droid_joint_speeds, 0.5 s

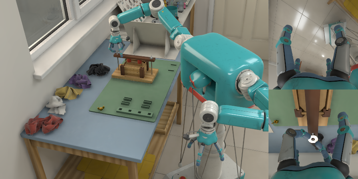R joints 24 116 -45 84 119 -73 -16, 308 -682 182, 0 0 -100, 100 -3 0, 21, tips 0 -18 111, 80 0 120, 0 17 111, -80 0 120. L joints 66 92 -52 117 -77 92 -18, 384 397 216, 0 0 -100, 51 -86 0, 126, tips 0 73 123, 73 0 123, 0 -73 123, -73 0 123. Torso joints 404. Base. Camera 1036 1161 1224, -34 -75 -57, -89 45 -6

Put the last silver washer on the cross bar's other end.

[0.00, 0.00, -0.01, 0.01, 0.00, 0.01, 0.00, 0.95, 0.000, 0.000, 0.000, 0.000, 0.000, 0.000, 0.000, 0.000, 0.000, 0.000, 0.000, 0.000, 0.00, 0.00, 0.00, 0.00, 0.00, 0.00, 0.00, 0.00, 0.000, 0.000, 0.000, 0.000, 0.000, 0.000, 0.000, 0.000, 0.000, 0.000, 0.000, 0.000, 0.000, 0.000, 0.000, 0.000]
